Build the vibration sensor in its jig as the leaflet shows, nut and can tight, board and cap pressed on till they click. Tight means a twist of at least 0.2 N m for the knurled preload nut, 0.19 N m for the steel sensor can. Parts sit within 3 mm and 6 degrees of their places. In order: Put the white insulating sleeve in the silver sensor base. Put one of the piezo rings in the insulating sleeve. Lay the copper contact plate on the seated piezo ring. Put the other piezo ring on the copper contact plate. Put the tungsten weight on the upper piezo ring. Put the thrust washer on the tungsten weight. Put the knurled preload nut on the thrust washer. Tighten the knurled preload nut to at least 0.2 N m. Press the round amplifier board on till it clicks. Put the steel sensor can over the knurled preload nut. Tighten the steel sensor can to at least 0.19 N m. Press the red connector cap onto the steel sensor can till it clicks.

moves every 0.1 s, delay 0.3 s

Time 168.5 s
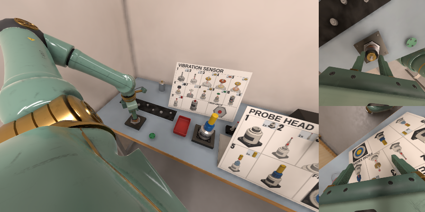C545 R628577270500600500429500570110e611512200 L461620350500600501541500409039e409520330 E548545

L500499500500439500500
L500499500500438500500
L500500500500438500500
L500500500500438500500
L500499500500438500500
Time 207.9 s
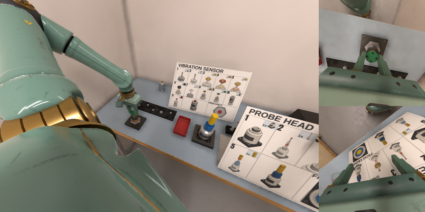C545 R628577270500600500429500570110e611512200 L462616349504600496410505544035e414508330 E548545

L500501500
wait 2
L500500499
hold
L500501499
L500501500
L500501500
hold
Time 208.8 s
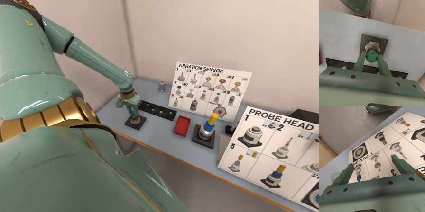C545 R628577270500600500429500570110e611512200 L462616349504600496410505544035e414509330 E548545

hold
hold
L500500500
L500501500
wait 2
L500501499
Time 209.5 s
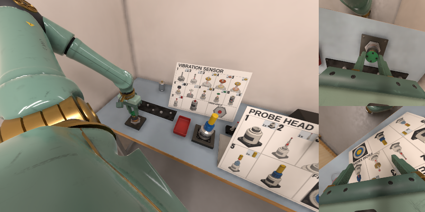C545 R628577270500600500429500570110e611512200 L462617350504600496410505544035e414510331 E548545

hold
hold
hold
L500501499
hold
L500499499
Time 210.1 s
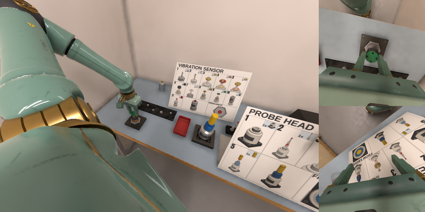C545 R628577270500600500429500570110e611512200 L462617350504600496410505544035e414510331 E548545

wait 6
L500500499
hold
hold
hold
hold
L501501499
hold
hold
L500502499
hold
L500500500
L500500499
hold
hold
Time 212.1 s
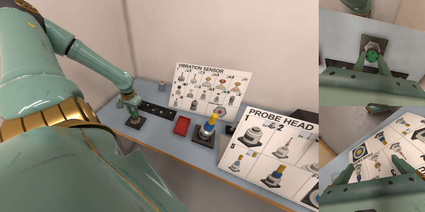C545 R628577270500600500429500570110e611512200 L462617350504600496410505544035e414510331 E548545

hold
hold
hold
hold
L500499499
hold
hold
L500498499
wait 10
L500499499500500500514
L500499499500500500513
hold
L499499500500501500530
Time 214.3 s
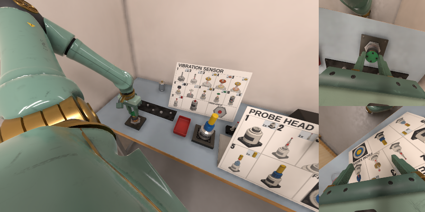C545 R628577270500600500429500570110e611512200 L462617349504600496410505544036e414510331 E548545

L499495500
L500488501500499500500
L501481504501497501500
L501478508501495502500
L502478512501493502500
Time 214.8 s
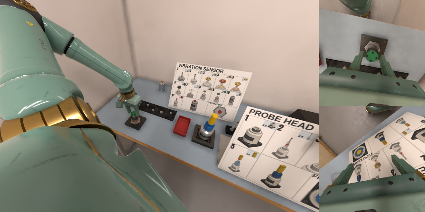C545 R628577270500600500429500570110e611512200 L462616349504600496410505544048e414509330 E548545

L503480515502491502500
L503484514502492501500
L502489510501494501500
L501493506500496501500
L501496504501497501500
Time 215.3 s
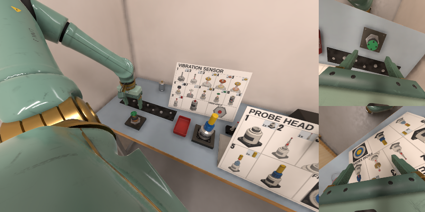C545 R628577270500600500429500570110e611512200 L463605355501600499406501533078e417502327 E548545

hold
hold
hold
B500502496
B500507484
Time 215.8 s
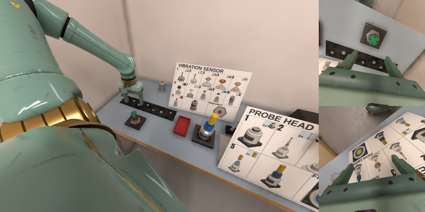C545 R628577270500600500429500570110e611512200 L464603358500600500404500528078e418500327 E548545

B501514468
B501521452
B501526440
B502530432
B502531430
B502530432
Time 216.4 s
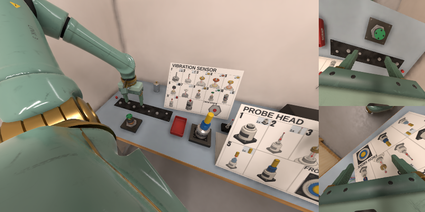C545 R628577270500600500429500570110e611512201 L464603358500600500404500528078e418500328 E548545

B502526441
B502521451
L500499499 B501514467
B500507485
hold
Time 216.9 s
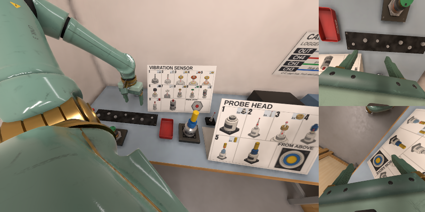C545 R628577270500600500429500570110e611512200 L464603358500600500404500528078e418500327 E548545

hold
hold
hold
L497500504
L493500508500499500500
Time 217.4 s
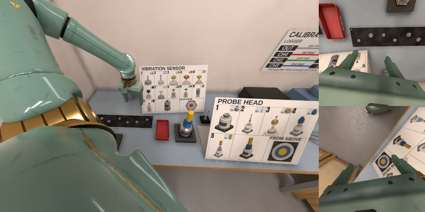C545 R628577270500600500429500570110e611512200 L464603358500600500404500528078e418500327 E548545

L487501514500497500500
L482501521500497500500
L478501526500496500500
L475502529500495500500
L473503531500495500500
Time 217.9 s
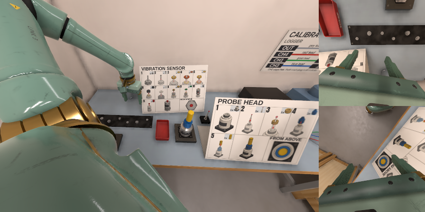C545 R628577270500600500429500570110e611512200 L460603362500600500403500526078e416502327 E548545

L475503532500496500500
L479504535500496500500
L484505538500496500500
L491506540501496500500
L497507539501496501500
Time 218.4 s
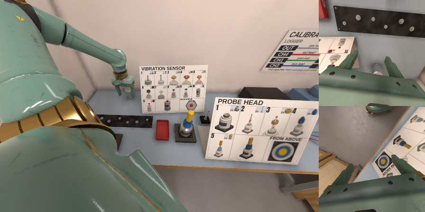C545 R628577270500600500429500570110e611512200 L448604376500600499402501519078e413507329 E548545

L500508535501496501500
L499508531501496500500
L498507528501496500500
L497506526501497500500
L500505523501498500500
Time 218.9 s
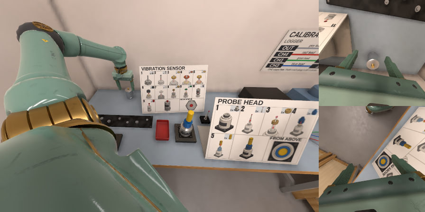C545 R628577270500600500429500570110e611512200 L444608396500600499401500512078e415524336 E548545

L501503518
L501502513501499500500
L500501509501499500500
L500500505
L500500502
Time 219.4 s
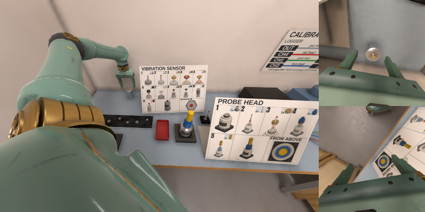C545 R628577270500600500429500570110e611512200 L443611408501600499400501507078e425529343 E548545

hold
hold
hold
hold
L499505499
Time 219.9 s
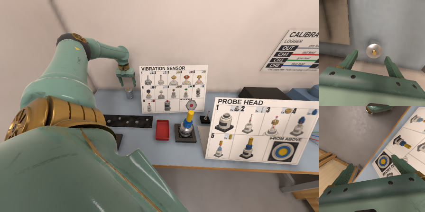C545 R628577270500600500429500570110e611512200 L443611411501600500400501506078e428530345 E548545

L499511498
L497517498
L496521498
L496522499
L498519499
L499515498
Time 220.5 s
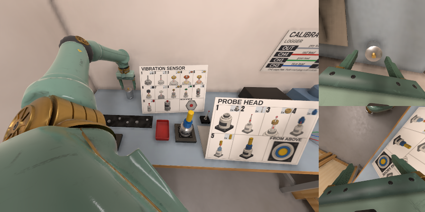C545 R628577270500600500429500570110e611512200 L442617410501600499400501506078e429532345 E548545

L498510498
L498505498
L499502499
hold
hold
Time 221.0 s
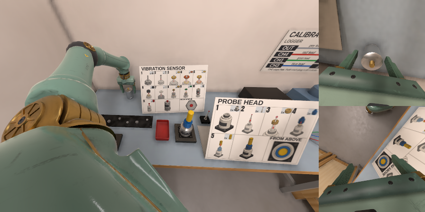C545 R628577270500600500429500570110e611512200 L441625410500600500400500506078e431536347 E548545

hold
hold
L499501500500500500492
hold
L500502500500500500492
L500502500
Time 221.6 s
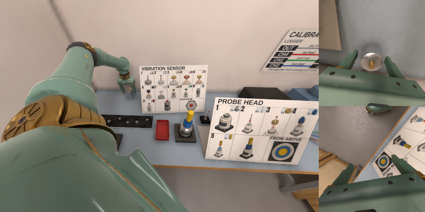C545 R628577270500600500429500570110e611512200 L441626410501600500400501506076e431536347 E548545

L499502500
L499501500
hold
hold
L500500500500500500497
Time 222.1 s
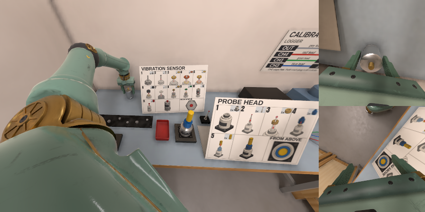C545 R628577270500600500429500570110e611512200 L441627410501600500400501506062e432537347 E548545

hold
hold
hold
hold
hold
hold
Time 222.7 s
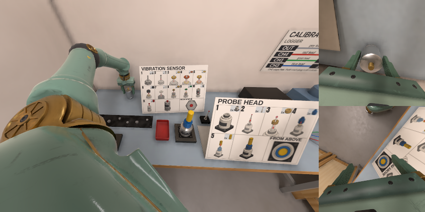C545 R628577270500600500429500570110e611512200 L441627410500600499400500506059e432537347 E548545

hold
hold
L500499500
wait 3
L500499500500500500460
L500499500500500500460
L500500499500500500460
L500500499500500500490
L500500499500500500490
L500500499500500500490
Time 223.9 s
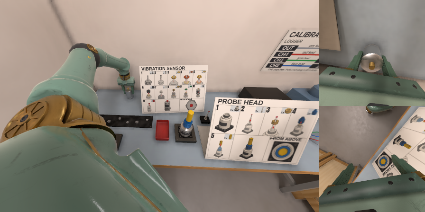C545 R628577270500600500429500570110e611512200 L441627410500600500400500506053e432537347 E548545

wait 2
L500496499
L500491499
L501484497
L501478493
L500474486500502500500
L499473480499504500500
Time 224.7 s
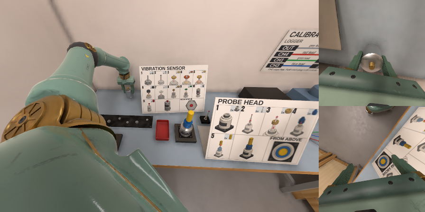C545 R628577270500600500429500570110e611512200 L441625410500600500400500506053e431536347 E548545

L501477478499505499500e469496482
L505479479499505499500e477494485
L509484477499505500500e484490488
L513490473500505501500
L514493470500505500500
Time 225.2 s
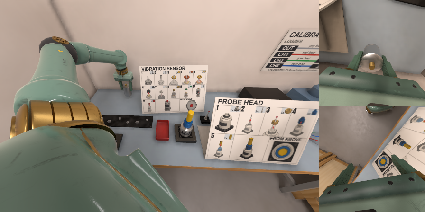C545 R628577270500600500429500570110e611512200 L443612401501600500401501513053e416531339 E548545

L513492468499504500500
L512491468499504500500
L511491468499505500500
L512490468499505500500
L514490469500504500500
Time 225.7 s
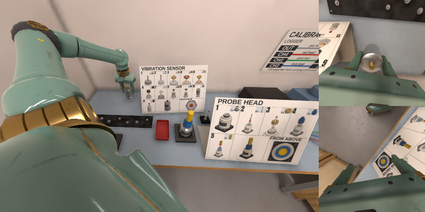C545 R628577270500600500429500570110e611512200 L449608386500600500402501521053e413519333 E548545

L515490469500504500500
L514491469499505500500
L513492471499505500500
L513492473500504500500
L511493476500504500500
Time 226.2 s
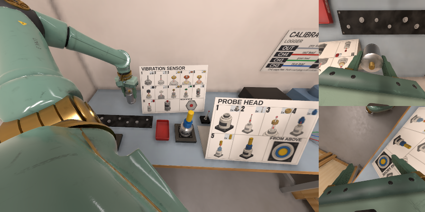C545 R628577270500600500429500570110e611512200 L456604372500600500404500528053e413510329 E548545

L510494479499503499500
L508495483499503499500
L506496487500502500500
L505497490
L504498494500501500500
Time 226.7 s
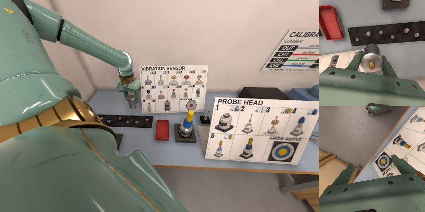C545 R628577270500600500429500570110e611512200 L462601359501600499406501535053e414503326 E548545

L502498497
L501499499
hold
hold
hold
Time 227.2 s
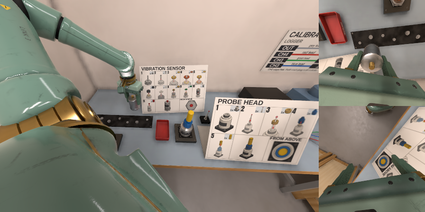C545 R628577270500600500429500570110e611512200 L464600356501600499407501537053e415501325 E548545

B500498505
B500494519
B500489537
B500484552
B500481562
B500479566
B500480565
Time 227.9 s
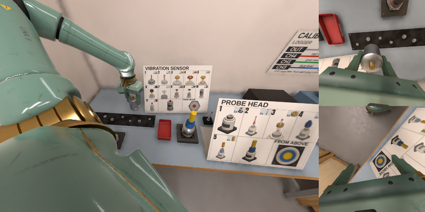C545 R628577270500600500429500570110e611512200 L464600356500600499407501537053e415501325 E548545

B501481560
B500485547
B500490531
B500496514
hold
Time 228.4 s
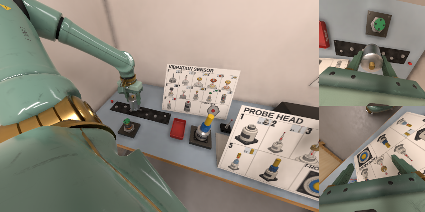C545 R628577270500600500429500570110e611512201 L464600356501600499407501537053e415502326 E548545

hold
hold
hold
L499498497
L499499495
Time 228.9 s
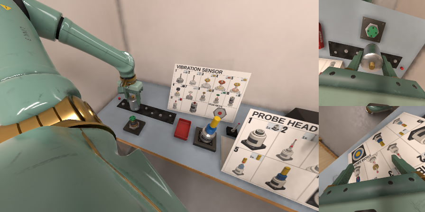C545 R628577270500600500429500570110e611512200 L464600356501600499407501537053e415501325 E548545

L498499491
L498500488
L497500485501501500500
L497501483
L497501482500501501500
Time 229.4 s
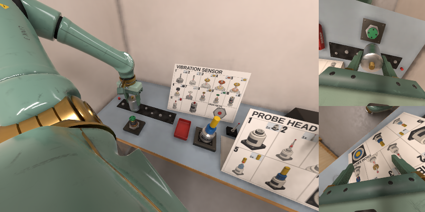C545 R628577270500600500429500570110e611512200 L464600354501600499407501537053e414501325 E548545

L497501483
L497502486
L497502488500500500500
L498502490
L499503492
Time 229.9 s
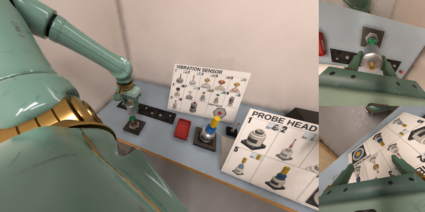C545 R628577270500600500429500570110e611512200 L462601346500600500408500538053e414497322 E548545

L499503495
hold
hold
L500499499501500500500
hold
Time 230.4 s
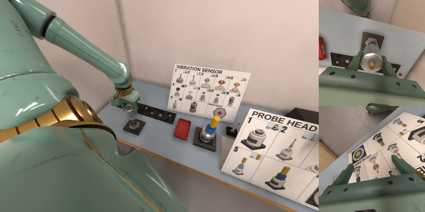C545 R628577270500600500429500570110e611512200 L462603341500600500408500538053e414497322 E548545

hold
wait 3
L499499500
hold
L499499499
hold
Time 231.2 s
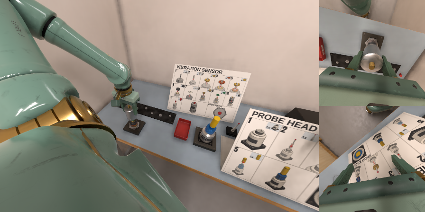C545 R628577270500600500429500570110e611512200 L462604341500600501408499538053e414497322 E548545

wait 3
L500500500
L500501500
L500502499
L500503499500500499500
L500504499
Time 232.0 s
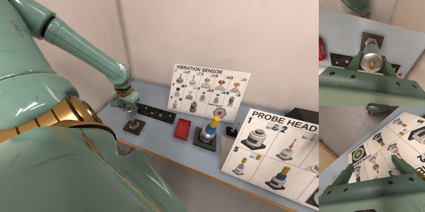C545 R628577270500600500429500570110e611512200 L461604341500600501408499538053e414497322 E548545

L500504500
L500505499499500500500
L500504499
L500504500
L500504499
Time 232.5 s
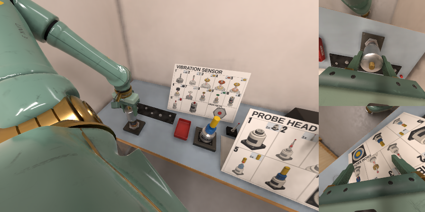C545 R628577270500600500429500570110e611512200 L461606341500600501408500538053e414499323 E548545

L500504499
L499504499
L499504499
L500504499
L501504500
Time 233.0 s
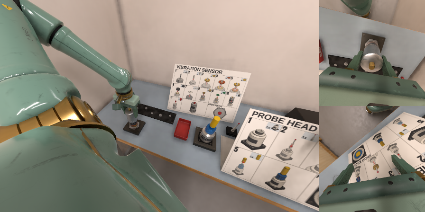C545 R628577270500600500429500570110e611512200 L461609341500600500408500538053e414501325 E548545

L501504500
L501504500
L500504499
L500503499
L500504499
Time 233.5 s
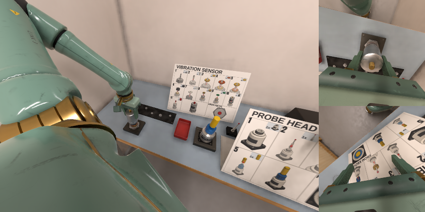C545 R628577270500600500429500570110e611512200 L462612341500600500408500538053e414503327 E548545

L500504500
L499505500
L499505500
L500505500
L500504500
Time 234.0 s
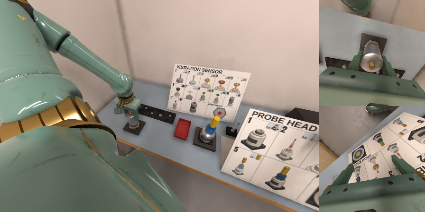C545 R628577270500600500429500570110e611512200 L462614341500600500408500538053e414506328 E548545

L500503499
L500502499
L500501499
L500501500
L500501500
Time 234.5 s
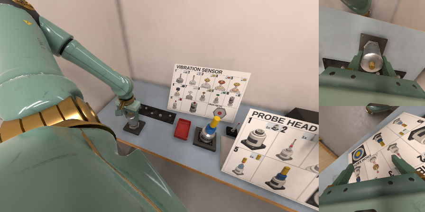C545 R628577270500600500429500570110e611512200 L462617341500600500408500538053e414509330 E548545

hold
hold
hold
hold
hold
